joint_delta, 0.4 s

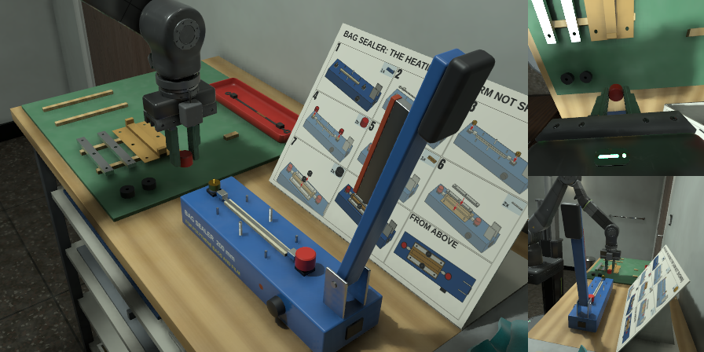R joints -98 45 84 0 51 94, 47 525 65, 0 0 -100, -8 100 0, 26. Torso joints 472. Base. Camera 816 198 571, -70 45 -55, 53 85 1

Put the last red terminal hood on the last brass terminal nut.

R547450475495579456474
